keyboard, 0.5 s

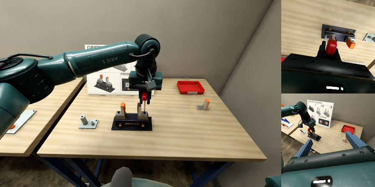R 304 87 191, -46 45 76, 82 -10 56, 110. L 17 312 340, 0 100 1, -100 0 9, 17. Base. Head -8 39. Camera 469, 0 63 78, 100 0 0

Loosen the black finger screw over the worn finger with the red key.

L> a1 f9 e22 x17
